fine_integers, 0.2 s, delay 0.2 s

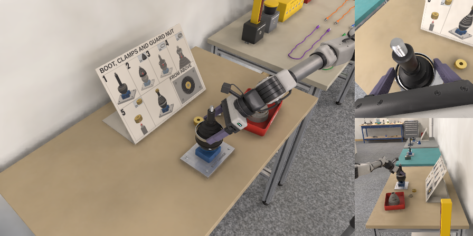R 774 -76 976, 71 16 -68, 23 -97 0, 90. Base. Camera 723 601 1674, 16 -70 -69, -98 -21 -2
77397,-7582,97568,-27851,-3212,-12072,9028,0,0,0

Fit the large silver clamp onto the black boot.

77314,-7621,97210,-27855,-3197,-12072,8183,-9,-7,-1
